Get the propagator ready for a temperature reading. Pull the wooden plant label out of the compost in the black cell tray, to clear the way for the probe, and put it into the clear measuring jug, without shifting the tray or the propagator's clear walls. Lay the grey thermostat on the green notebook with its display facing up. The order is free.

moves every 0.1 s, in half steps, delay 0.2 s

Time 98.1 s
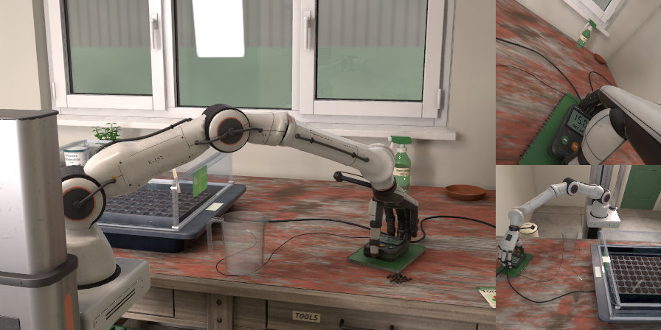C512 R594645648500600500556500583123t522495677i530638678m506639678r482639672l461632653e485552586

hold
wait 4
Rt500523502i499488502m500494500r500497501l499503499
Rt500510503i499496502m500500501r500502501l499507497
Rt500496500i500502501m500507500r500508501l499510495
Rt500490499i500505500m500510500r500509500l500511495
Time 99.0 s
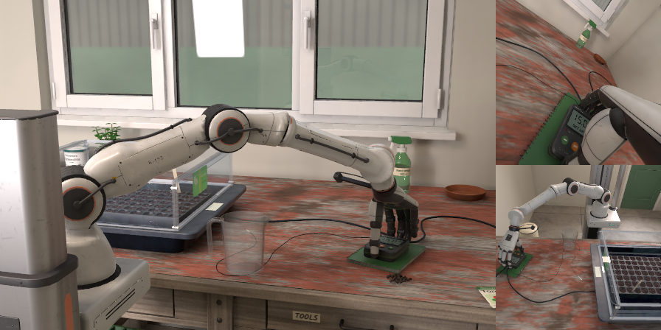C512 R594645648500600500556500583123t522495677i530639678m506639678r482639672l461633653e485552586

Rt500489497i500505499m500509499r500508499l500509495
Ri500508498m500504500
Rt500498499m500502500l499504498
Ri500503499
Rt500501500i500499500m499501500
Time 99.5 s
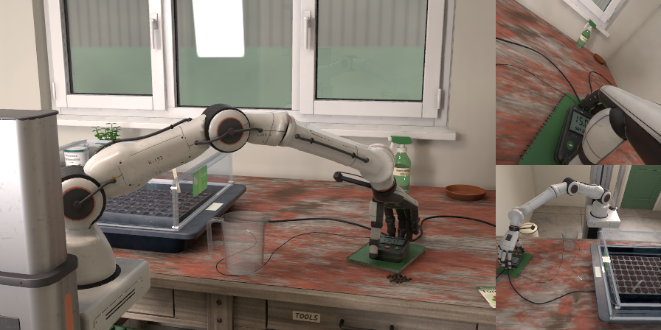C512 R594645648500600500556500583136t521484675i530646677m506649678r482650672l461644648e485552586

hold
hold
hold
hold
hold
hold
hold
hold
hold
hold
hold
hold
Rm499500500
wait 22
Rm498500501
hold
hold
Rm499500500
hold
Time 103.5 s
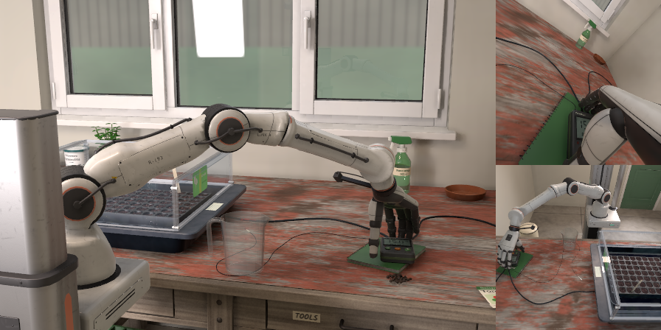C512 R594645648501600500556499583136t521484675i530648677m505649679r482650672l460647646e485552586

hold
hold
Rm500500499
hold
hold
hold
hold
hold
hold
hold
hold
hold
hold
Rm500499501
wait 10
Rm500500499
hold
hold
Rm499500500
hold
hold
hold
Rm500500501
hold
hold
hold
hold
Rm499500500
hold
hold
hold
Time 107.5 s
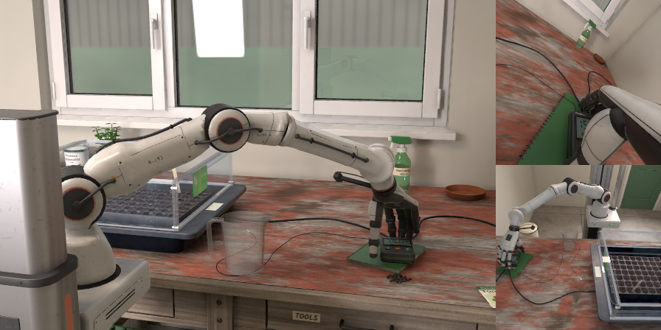C512 R594645648500600500556499583136t521484675i530648677m506649678r482650672l460647646e485552586

hold
hold
hold
Rm500500499
hold
hold
hold
hold
hold
hold
Rm500499501
hold
hold
hold
hold
Rm499500500
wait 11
R498494498
R498488500
R498476500
R498466498
R496458498m501500500
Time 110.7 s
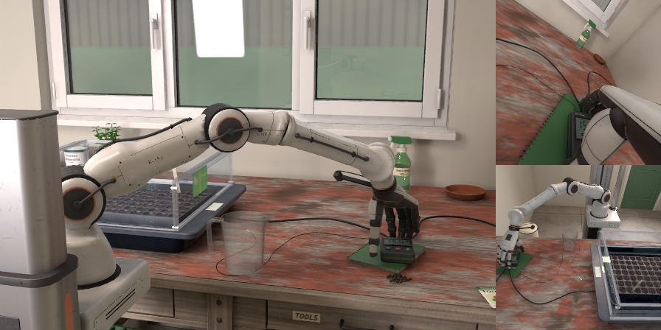C512 R594643648500600500556500583136t521484675i530648677m505649678r482650672l460647646e485552586

R494454499500500502500
R494452501
R494456501
R492456501
R492464501
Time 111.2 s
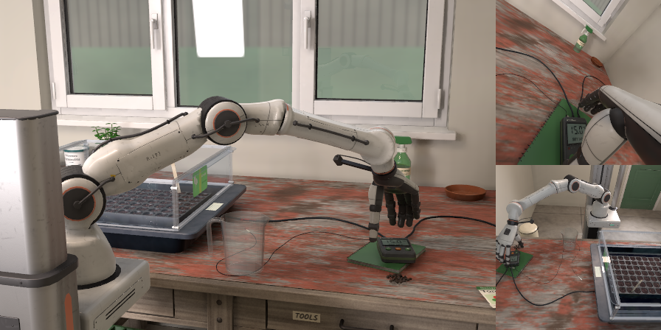C512 R593632648500600500557500582136t521484675i530648677m506649678r482650672l460647646e483547585

R492476501
R494484501
R496490498
hold
hold
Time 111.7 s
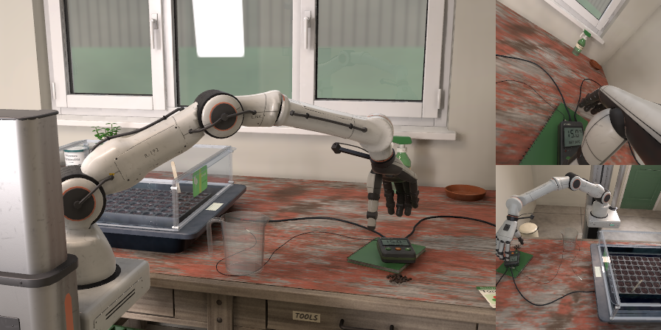C512 R592626648500600500557500583136t521484675i530648677m506649678r482650672l460647646e481544585

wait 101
Ri499500500m500495500r500499501
Ri496500500m500466495r500477502l501494503
Ri494500500m501428470r501434487l503462508
Ri493500500m502425445r503412446l509419487
Rm502454439r503437429l509417448
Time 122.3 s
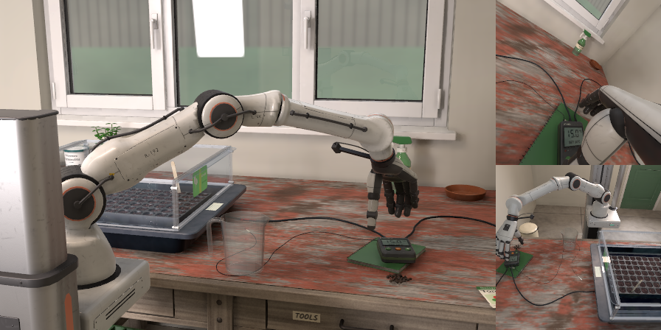C512 R592625648499600500557500583132t521484675i528649677m506626676r482636674l461643648e481544585

Rm502483463r502475439l506451435
Rm501496486l502490458
Rm501498492r501500491l500501486
Rm500500494r501500497l501500497
Rl501500497
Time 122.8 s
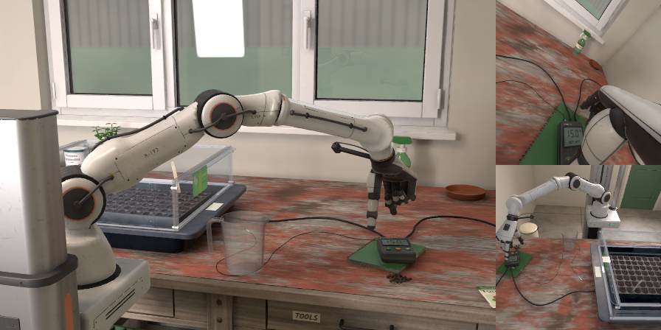C512 R592625648500600500557500582099t521484675i522646677m509562611r485557596l470554591e481544585

Rl501500497
hold
R496496498t500511502i499495501l500501497
R496494498t500516502i499490501
R496492500t500517501i499489500
R494488503t500513500i500492499
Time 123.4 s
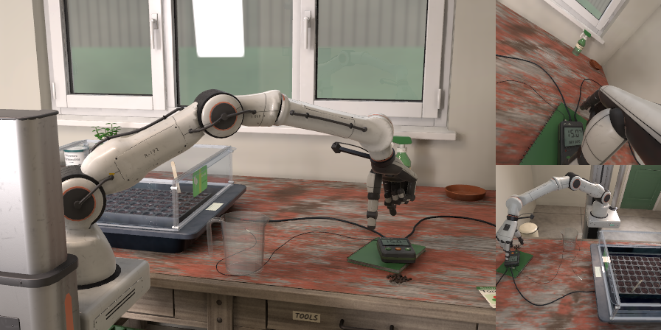C512 R592625648499600500557500583090t521490676i521641678m509562606r486557594l470554586e481543585

R492482503t500512500i500492499
R488478503t500514500i500488500
R487474505t500514500i500487500
R485470508500498500500t500511500i500487500
R483466510t500510500i500488500
